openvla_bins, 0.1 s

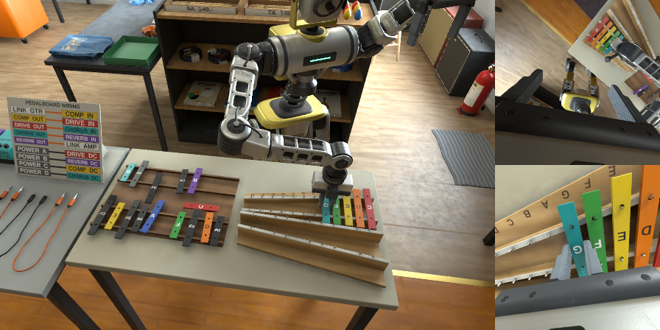R 249 123 1012, 0 71 70, 99 10 -10, 21. L 438 -304 754, 0 71 70, -94 24 -24, 110. Base. Camera 852, 0 -71 -70

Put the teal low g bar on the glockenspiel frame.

127 129 128 128 128 128 1 128 128 128 128 128 128 255 128 128 128
